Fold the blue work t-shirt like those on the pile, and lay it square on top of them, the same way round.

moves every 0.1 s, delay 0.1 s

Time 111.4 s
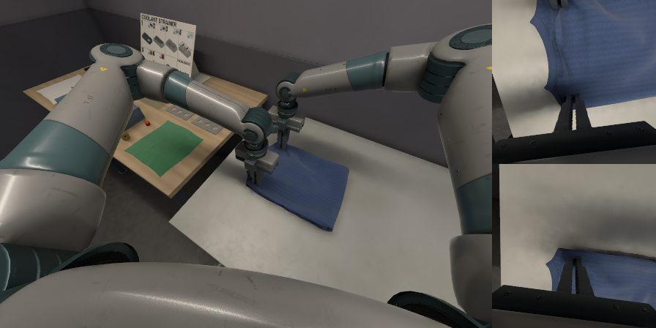C554 R540637371507600495584491446008e597535328 L512638327507600495584491446008e428548350

R487501508 L487500507
R487500508 L487500508
R487500507 L487500508
R488500507 L487500508
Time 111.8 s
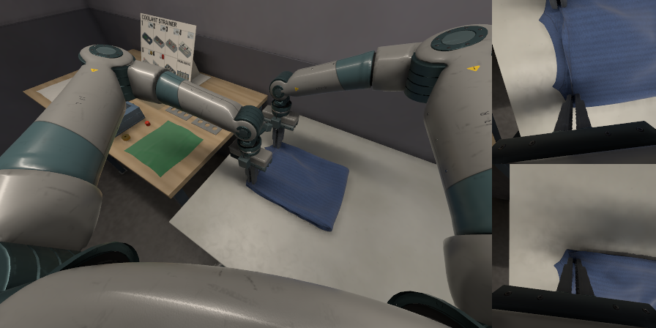C554 R536638374507600495584491446008e592536329 L508638330507600495584491446008e422548349

R488499507 L487499507
R489495506 L488495506e487493497
R489491505 L490491505e488492497
R492487504 L492486505e490489497
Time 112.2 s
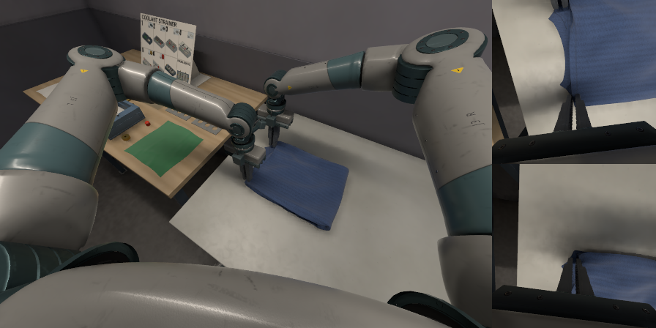C555 R532638377507600495584491446008e588537331 L503638333507600495584491446008e418547348

R493485504 L493484504
R493482504 L494482503
R492481503 L493482503
R493482503 L493483503
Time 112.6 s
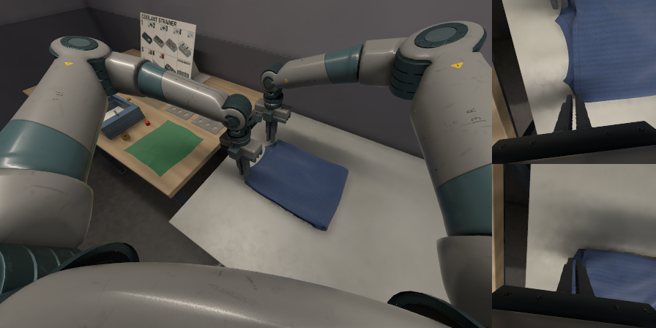C554 R529632378507600496584492446008e586534331 L501632334507600495584491446008e414543347

R494483503 L494483503
R497488502 L496487502
hold
hold
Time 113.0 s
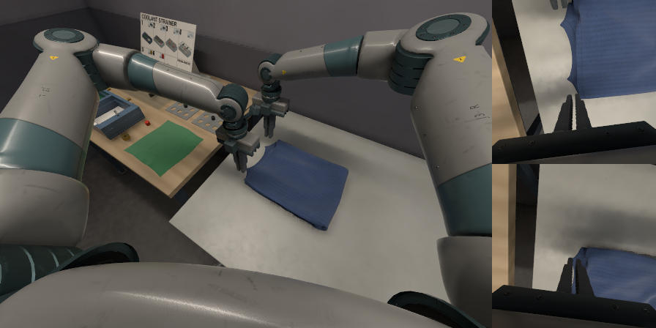C554 R527627380507600496584491446008e585532331 L499627336507600495584491446008e412540346

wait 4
L500500499
hold
hold
R501497499e496499501 L500498500e499498501
R501492499e496494501 L500492499e499493501
R500483499e497487501 L501484499e500486500
